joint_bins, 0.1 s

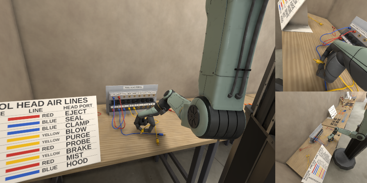R joints 63 -15 97 38 -74 -66, 326 -183 37, 0 16 -99, 100 -3 0, 1, tips 22 41 128, 24 68 131, 9 53 77, -13 50 69. Torso joints 830. Base. Camera 103 386 491, 41 -85 -32, -89 -45 6

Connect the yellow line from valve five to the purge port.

128 128 129 128 128 128 0 128 128 128 128 128 128 128 128 128 128 128 128 128 128 128 128
